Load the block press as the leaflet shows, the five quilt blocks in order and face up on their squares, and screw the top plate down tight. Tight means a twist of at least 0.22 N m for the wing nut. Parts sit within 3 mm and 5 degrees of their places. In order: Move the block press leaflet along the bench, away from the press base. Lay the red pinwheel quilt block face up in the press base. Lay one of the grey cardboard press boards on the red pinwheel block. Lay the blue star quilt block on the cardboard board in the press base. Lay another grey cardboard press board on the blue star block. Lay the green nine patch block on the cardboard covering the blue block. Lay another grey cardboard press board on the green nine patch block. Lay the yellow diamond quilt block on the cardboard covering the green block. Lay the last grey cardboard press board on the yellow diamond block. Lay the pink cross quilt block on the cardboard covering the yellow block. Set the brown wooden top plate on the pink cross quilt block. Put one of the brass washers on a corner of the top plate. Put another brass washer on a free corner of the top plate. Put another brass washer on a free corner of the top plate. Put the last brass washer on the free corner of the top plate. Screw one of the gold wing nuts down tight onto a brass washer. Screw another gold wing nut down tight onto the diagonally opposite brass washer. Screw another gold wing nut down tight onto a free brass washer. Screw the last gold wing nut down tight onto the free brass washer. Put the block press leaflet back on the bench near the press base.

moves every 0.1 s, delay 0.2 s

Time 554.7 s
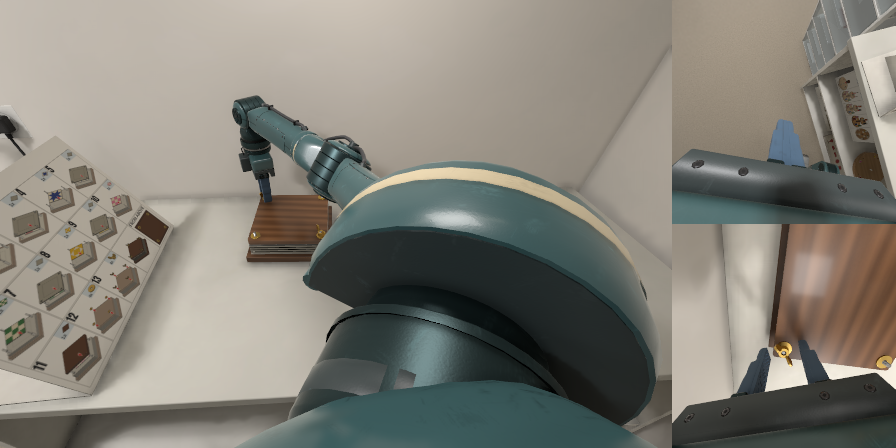C539 R451611410500600498538498407041e498560353 L379581214467593516543500590000e405536130 E436540

R500500500500459500500
R500500500500449500500
R500500499500448500500
R500500499500448500500
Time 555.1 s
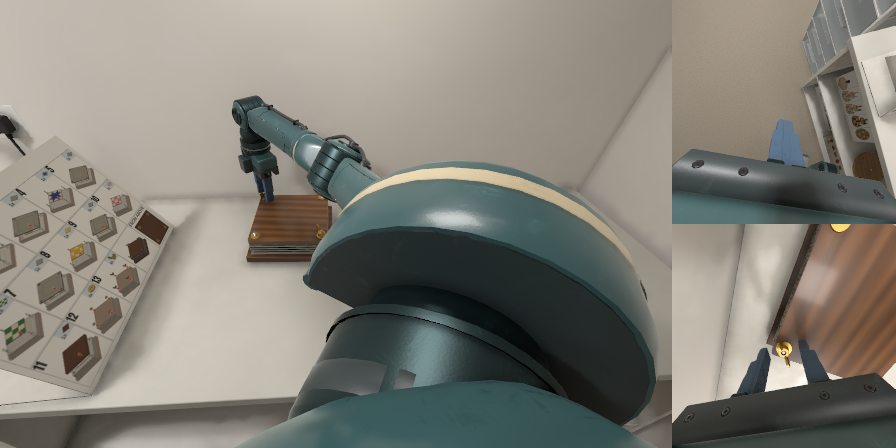C539 R451611410501600498565498424041e498559353 L379581214467593516543500590000e405536130 E436540

R500500500500447500500
R500500500500447500500
R500500500500447500500
R501500500500447500500
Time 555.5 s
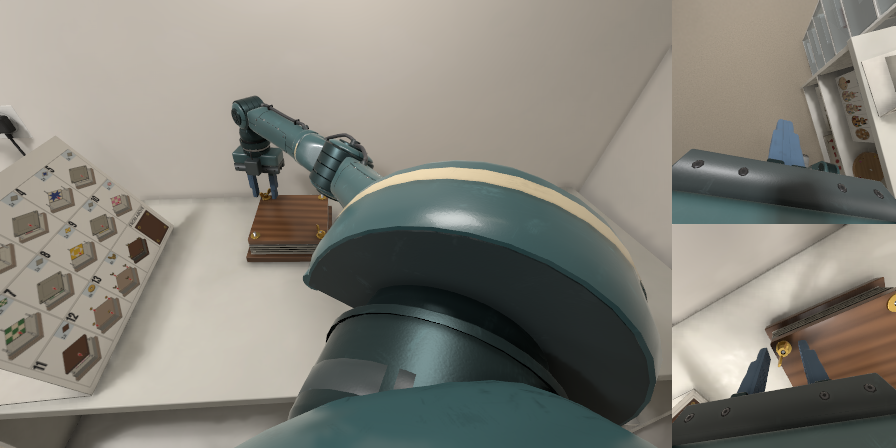C539 R451611411502600500600498492041e499559353 L379581214467593516543500590000e405536130 E436540

R500500500500448500500e503495501
R500500500500448500500
R500500501500447500500
R500500500500447500500
